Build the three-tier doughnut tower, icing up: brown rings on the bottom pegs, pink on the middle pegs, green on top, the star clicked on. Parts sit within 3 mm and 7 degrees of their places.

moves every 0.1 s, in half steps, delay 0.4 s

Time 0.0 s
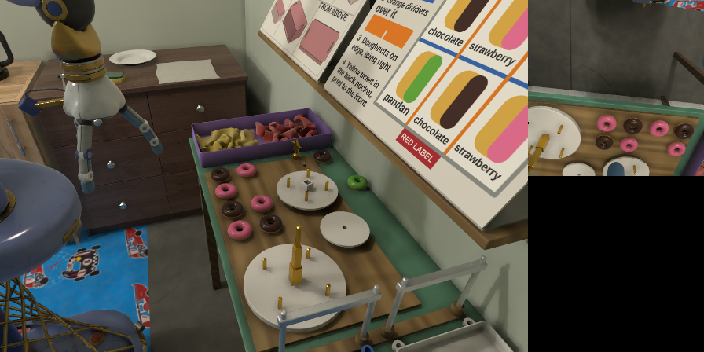C536 R434588385500600500510500599142t500418647i571541647m429541647e360492382

hold
B503500500
B509501500
B518502500
B526503500
B533503501
B539503501
B542504500
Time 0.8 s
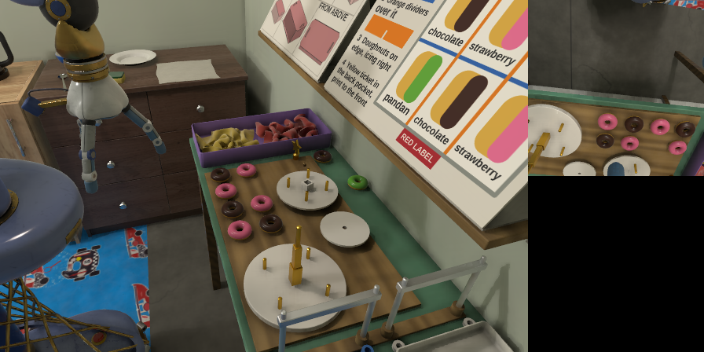C536 R436588385501600500510500599142t500418647i571541647m429541647e361492382

B544504500
B543504501
B540504501
B535504500
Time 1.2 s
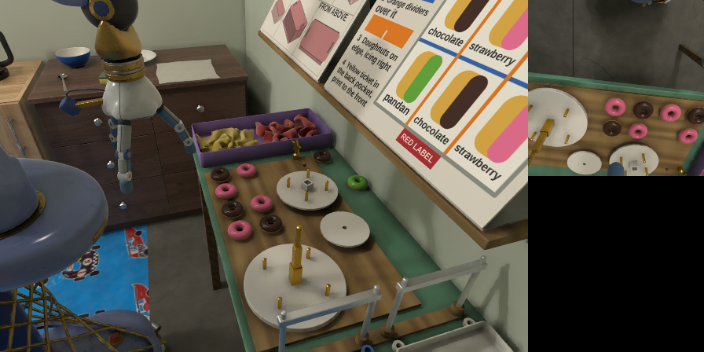C536 R451588385501600500510500599142t500418647i571541647m429541647e375492382

B528503500
B520502500
B511501500
hold
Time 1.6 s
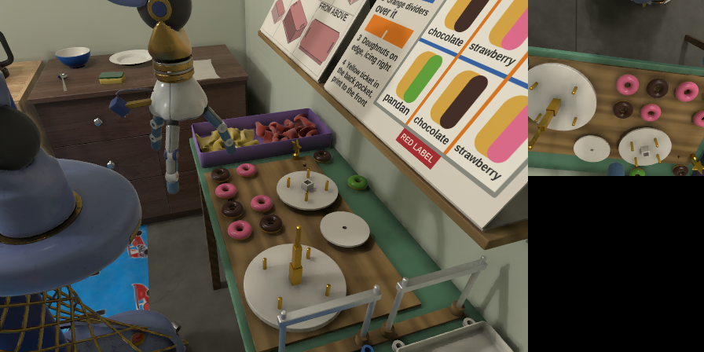C536 R470588385500600500510500599142t500418647i571541647m429541647e393492382

hold
hold
hold
hold
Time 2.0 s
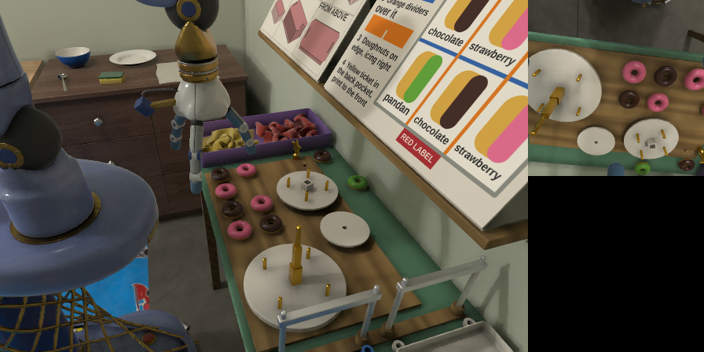C536 R477588385500600500510500599142t500418647i571541647m429541647e403492382

hold
R500504500
R500514500e500514500
R500528500e498530500
R500540500e500540500
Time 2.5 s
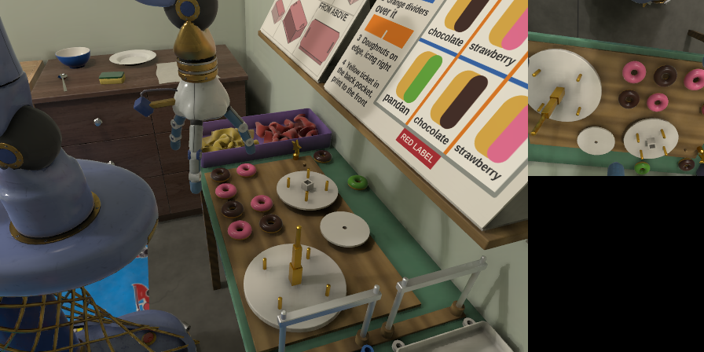C536 R477588385500600500510500599142t500418647i571541647m429541647e403492382

R500550500e504542499
R500550500e504542499
R500544500e500542500
R500542500e500542500
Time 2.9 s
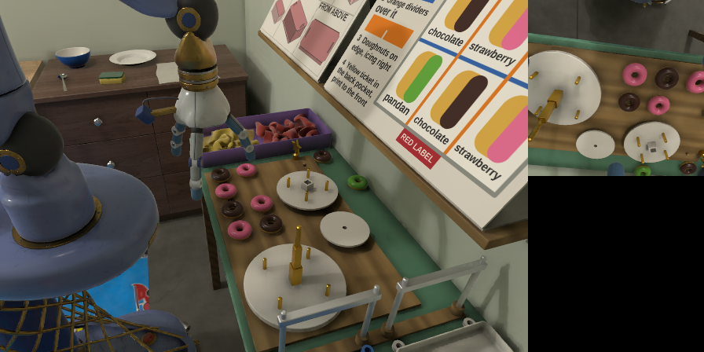C536 R477592385500600500510500599142t500418647i571541647m429541647e403495382

R500540500e498542500
R500540500e498542500
R500540500e498542500
R500542500e500542500
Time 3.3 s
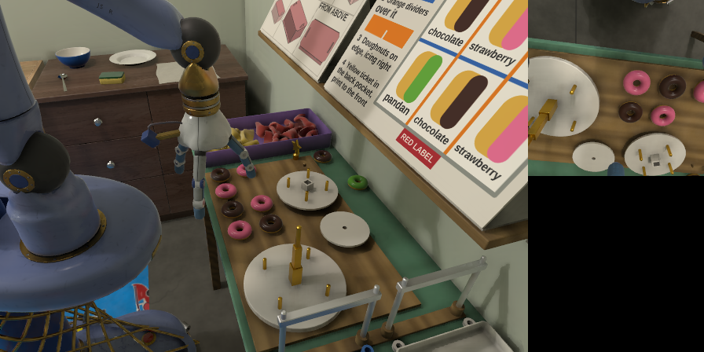C536 R477603385500600500510500599142t500418647i571541647m429541647e403504382

R500536500e498542500
R500524500e494538499
hold
hold
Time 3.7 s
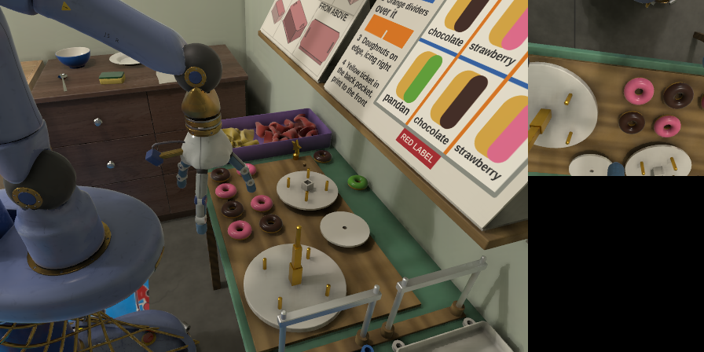C536 R477612385500600500510500599142t500418647i571541647m429541647e403513382

hold
hold
hold
R498504516500494500500t500503500i497499500m503499500
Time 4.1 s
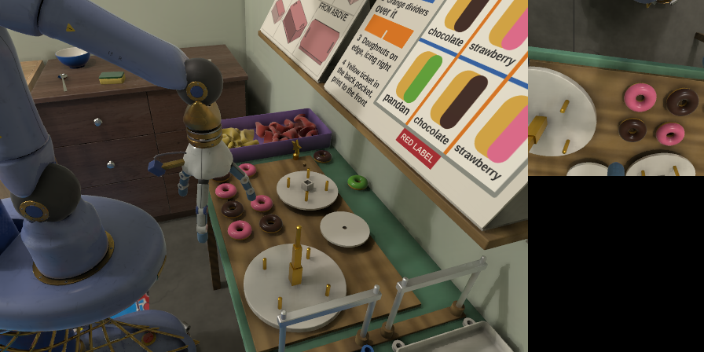C536 R477616385500600500510500599142t500418647i571541647m429541647e402521382

R497506535500486500500t500509500i492496500m508496500
R496510555500480500500t500512500i490494500m510494500
R494512570500474500500t500510500i491494500m509494500
R492516584500468500500t500508500i491495500m509495500
R491520592502466500500t500506500i491495500m509495500
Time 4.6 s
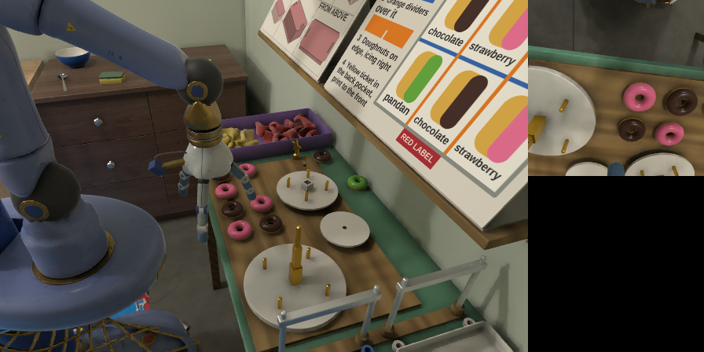C536 R477616386500600500509500600142t500419647i570541647m430541647e403520382

R494520598502464500500t500505500i491495500m509495500
R494518600502464500500t500506500i491495500m509495500
R494518600502464500500t500507500i491495500m509495500
R494518598502464500500t500508500i491494500m509494500
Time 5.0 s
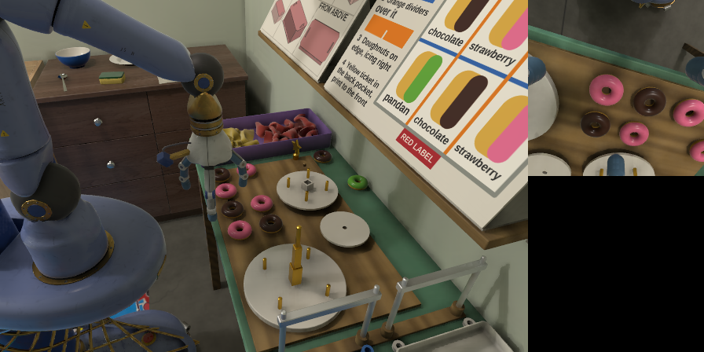C536 R475619401500600499490501599120t500432647i559534647m441534647e405520384

R494516598502464500500t500508500i490494500m510494500
R492516598502464500500t500508500i496498500m504498500
R492522596502464500500t500508500i496498500m504498500
R493530590502466500500t500508500
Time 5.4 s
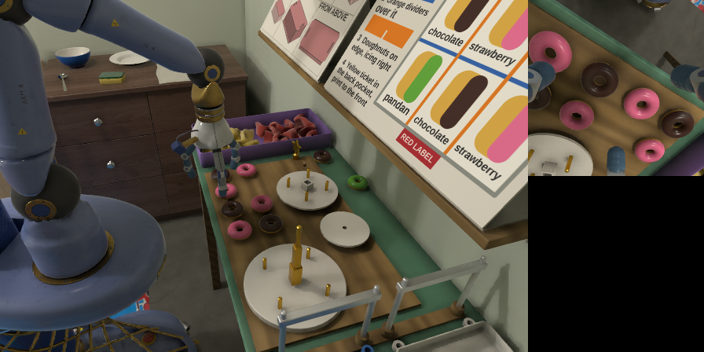C536 R474623422500600500463500593098t500439647i548528647m452528647e412521387

R494536572502472500500t500499499i497498499m503498499
R495538551502480500500t500503499i491495498m509495498
R498534529502488500500t500501500i499500500m501500500
R500528514t500508499i495497499m505497499
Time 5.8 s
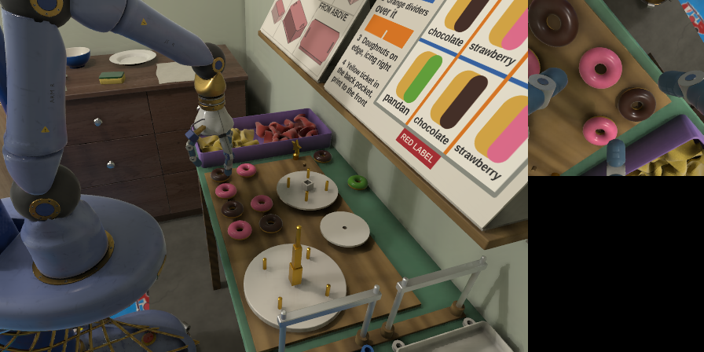C536 R472627443500600500440500580080t500449647i540523647m460523647e422524394

R501514504t500503501i504502501m496502501
R500504500t500502500
hold
hold
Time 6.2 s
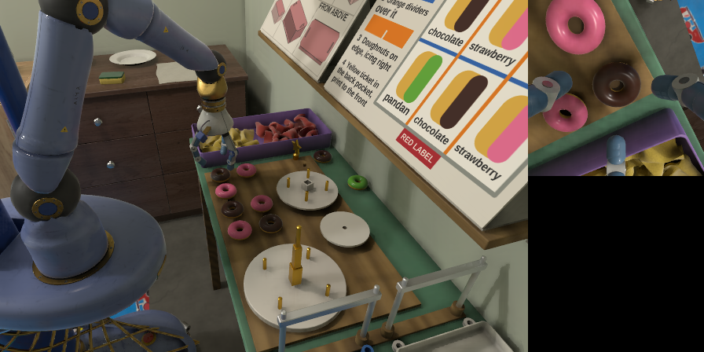C536 R471635455500600500428500569068t500453646i534520646m466520646e430528401

hold
hold
R500512498
R500526498
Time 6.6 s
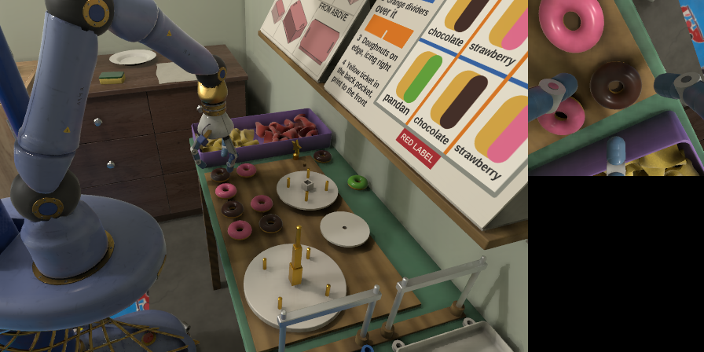C536 R471637456500600500428500569071t500457646i538522647m462522647e431529402

R500538500
R500542500
R500534500
R500522498502498500500
R500510498
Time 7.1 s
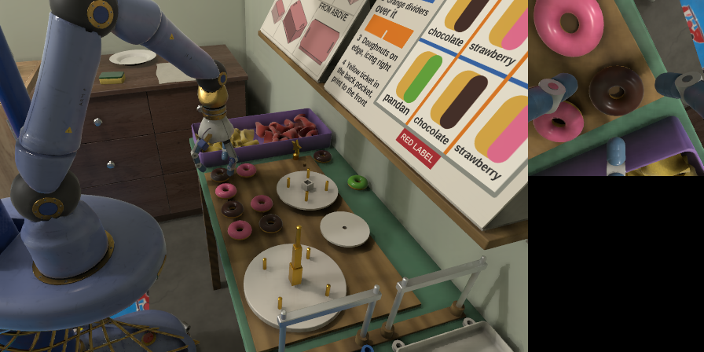C536 R471641456500600500428500569072t500457646i538522647m462522647e433529403

R500502500500500500500
hold
hold
R500500498t500503500i497498500m503499500
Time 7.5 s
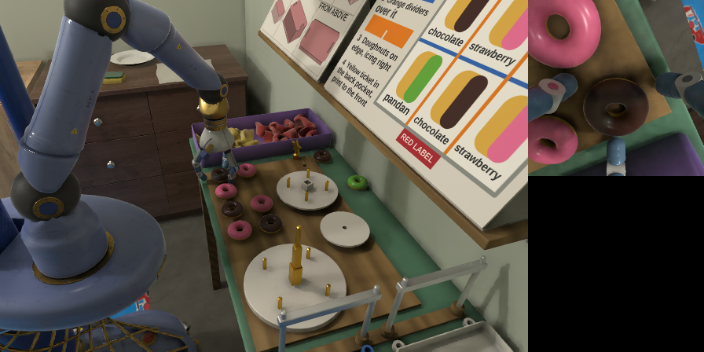C536 R471647456500600501427499568072t500457646i538522647m462522647e436531405

Rt500508500i493496500m507496500
Rt500512500i489494500m511494500
Rt500508500i493496500m507496500
Rt500504499i494497498m506496498
Rt500508497i489494496m511494496
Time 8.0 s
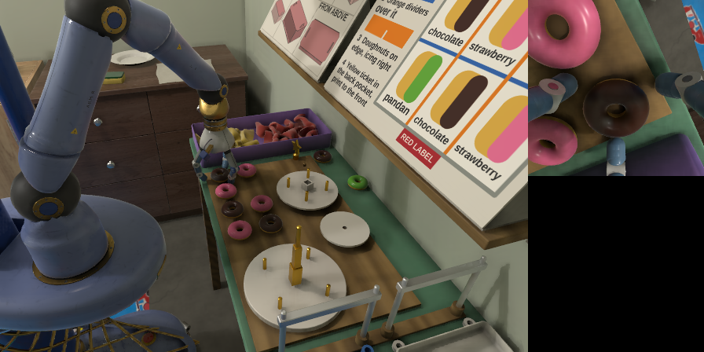C536 R471647456500600501427499569071t500457646i538522647m462522647e436532405

Rt500513496i483490494m517490494
hold
R500498500
R500492500m516491494
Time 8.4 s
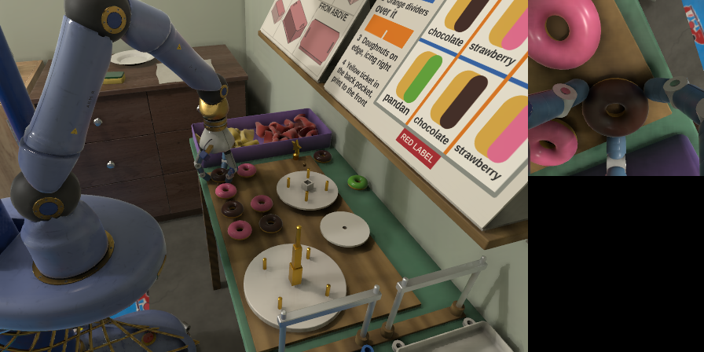C536 R471647456500600501427499569052t500467647i530517647m470517647e436532405

R500482498
R507466489500498500500
R517456477500496500500
R534458455500494500500
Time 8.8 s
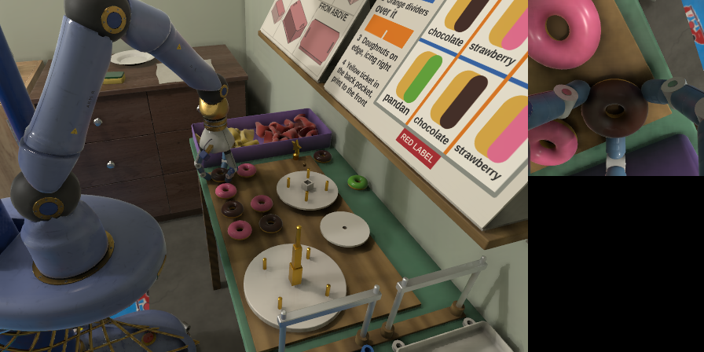C536 R471647456500600501427499569049t500468646i528516646m471516646e436532405

R548464437500490502500
R557470421498488502500
R560476413498488500500
R562480408498486500500
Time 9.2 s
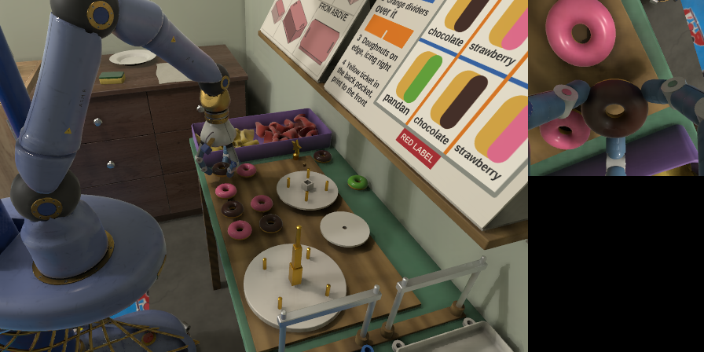C536 R474640452500600501426499567049t500468646i528516646m471516646e433529402

R562484408500486500500
R566488410500486500500
R568490409498486498500
R568490409498486498500
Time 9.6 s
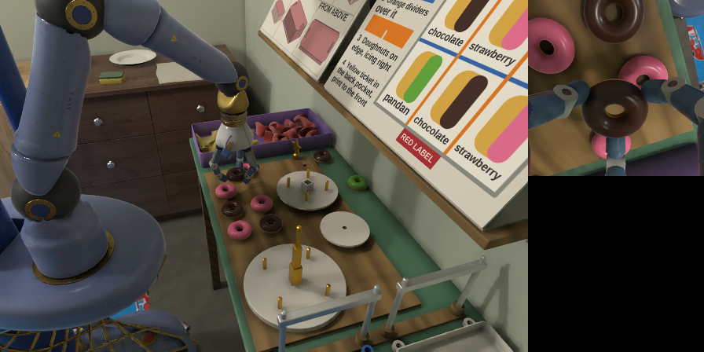C536 R486634435499600501420499560049t500468646i528516646m471516646e432527394

R566488410498488500500
R566490410498488500500
R566492410500486498500
R562498410500486498500
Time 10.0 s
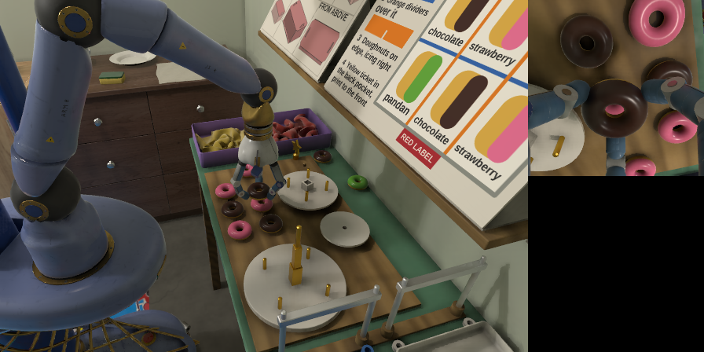C536 R501631415499600501414499551049t500468646i528516646m471516646e436528387

R560506411500488498500
R550516424500490498500
R536524440500492498500
R521526465i485493495
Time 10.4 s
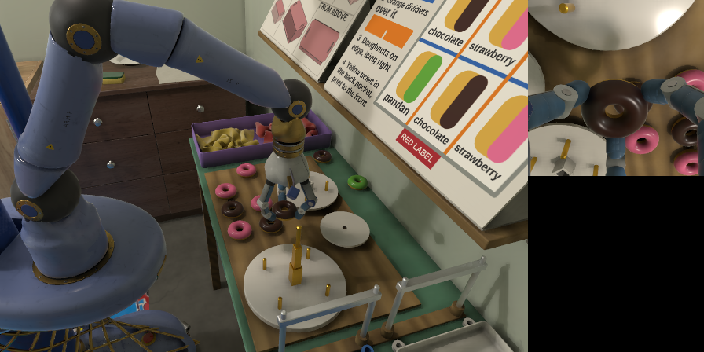C536 R515629396499600501409499542049t500468646i528515646m471516646e443531380

R510524482
R503514495
hold
hold
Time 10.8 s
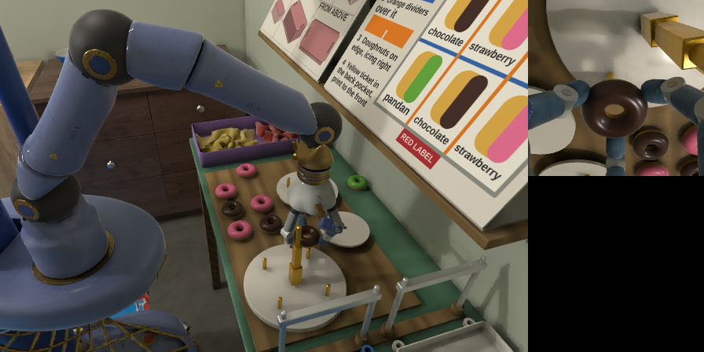C536 R525633380499600501407499536049t500468646i528515646m471516646e450537374

hold
hold
R500510502
R501520506
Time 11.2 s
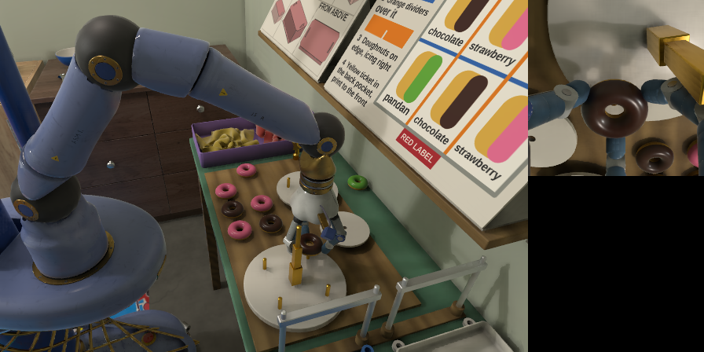C536 R526636379499600500407499536049t500468646i528516646m471516646e452538373

R501528506502500498500
R499528504e509506507
R498526502
R500522502
R498512500
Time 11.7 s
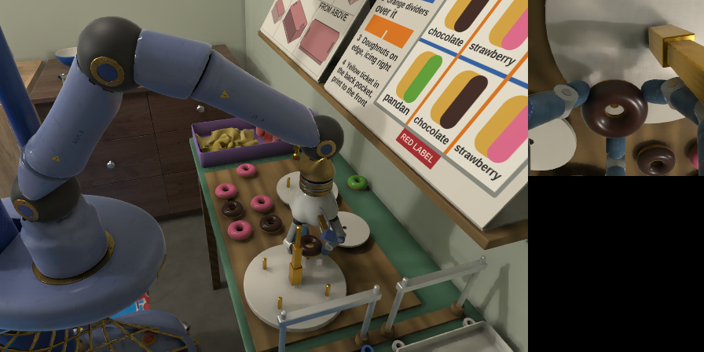C536 R526638380499600500407499536049t500468646i528516646m471516646e453539373

hold
R500500500
hold
hold
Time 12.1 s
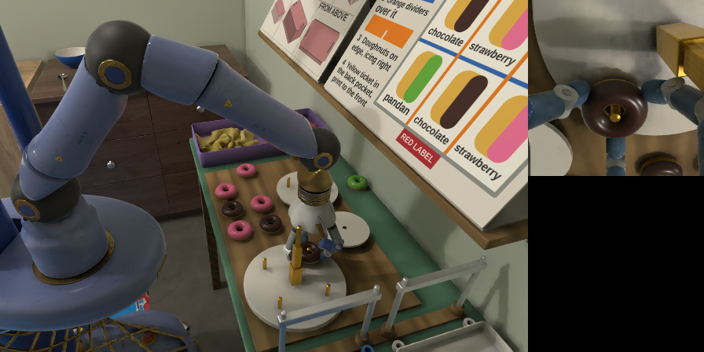C536 R526644381500600501407500536049t500468646i528516646m471516646e455540373

hold
R500498498
R499498496
hold
hold
